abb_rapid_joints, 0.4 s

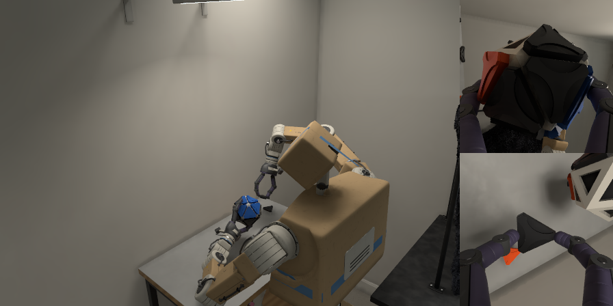R joints 114 33 -115 67 -69 46 56, 481 -245 173, -4 47 -88, 27 86 44, 42, tips 0 -29 146, 0 29 146. L joints 39 14 -61 75 -8 36 -128, 445 -84 162, 20 -93 31, 14 34 93, 115, tips 0 65 148, 0 -67 148. Torso joints 467. Base. Camera -529 935 1020, 67 -64 -38, -71 -70 -5
T_ROB_R: MoveAbsJ [114.1,33.0,-115.1,67.1,-69.0,46.3,55.6], vmax, fine, tool0;
T_ROB_R: g_MoveTo 42.1;
T_ROB_R: Set_thumb [0.0,-29.2,146.1];
T_ROB_R: Set_index [0.0,29.5,146.4];
T_ROB_L: MoveAbsJ [39.3,14.4,-60.9,75.1,-8.5,35.6,-127.9], vmax, fine, tool0;
T_ROB_L: g_MoveTo 115.3;
T_ROB_L: Set_thumb [0.0,64.6,148.2];
T_ROB_L: Set_index [0.0,-67.3,147.7];
Set_torso [466.8];
Set_base [0.0,0.0,0.0];

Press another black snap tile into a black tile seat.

T_ROB_R: MoveAbsJ [112.2,37.6,-104.0,66.6,-71.1,54.4,64.0], vmax, fine, tool0;
T_ROB_R: g_MoveTo 27.4;
T_ROB_R: Set_thumb [0.0,-19.8,143.6];
T_ROB_R: Set_index [0.0,16.2,143.3];
T_ROB_L: MoveAbsJ [39.4,14.4,-60.9,75.2,-8.5,35.5,-127.8], vmax, fine, tool0;
T_ROB_L: g_MoveTo 100.4;
T_ROB_L: Set_thumb [0.0,34.8,150.2];
T_ROB_L: Set_index [0.0,-18.8,150.7];
Set_base [0.1,0.0,0.0];
